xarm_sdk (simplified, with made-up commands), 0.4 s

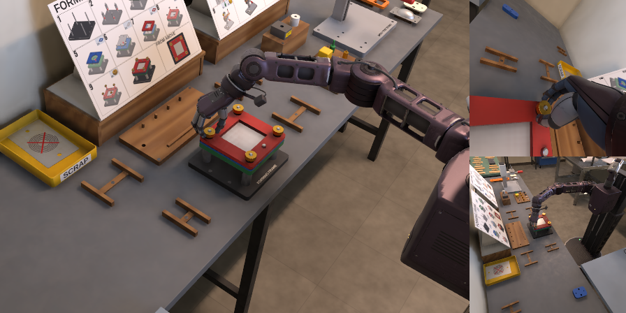R 656 -35 115, 0 0 -100, 57 82 0, 24, tips 13 20 105, 20 57 105, 6 57 106, -8 34 56, -18 33 50. Base. Camera 83 892 1080, 34 -64 -69, -82 -56 11
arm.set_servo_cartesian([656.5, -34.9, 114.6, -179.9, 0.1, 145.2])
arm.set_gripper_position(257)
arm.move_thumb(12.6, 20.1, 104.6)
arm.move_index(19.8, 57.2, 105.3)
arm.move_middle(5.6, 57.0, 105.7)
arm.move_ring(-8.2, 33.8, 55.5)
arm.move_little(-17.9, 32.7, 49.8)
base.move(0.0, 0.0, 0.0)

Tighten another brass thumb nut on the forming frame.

arm.set_servo_cartesian([656.5, -34.5, 114.3, -179.7, 0.5, 144.2])
arm.set_gripper_position(45)
arm.move_thumb(16.6, 55.7, 88.3)
arm.move_index(17.9, 38.5, 98.7)
arm.move_middle(4.1, 38.5, 97.7)
arm.move_ring(-8.2, 33.8, 52.1)
arm.move_little(-17.0, 33.7, 46.4)
